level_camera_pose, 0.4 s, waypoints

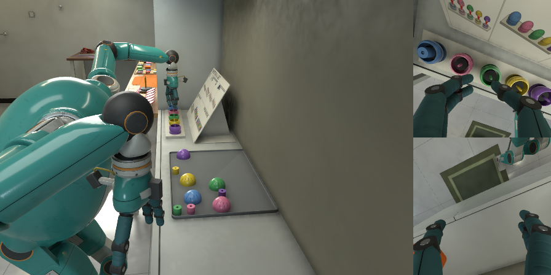R -111 376 417, 0 100 0, 23 0 97, 126, tips 0 -75 146, 12 74 147, -12 74 147. L -165 441 1510, 1 100 3, 45 3 -89, 31, tips 0 24 145, 12 -23 147, -12 -23 146. Base. Camera 543, 1 38 92, 100 -2 0
R472594354500600500523500597126t500500500i500500500m500500500 L459610628501600503545503411031t500500500i500500500m500500500 B500500500

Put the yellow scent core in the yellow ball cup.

L464610591500600501529501404030i500499500
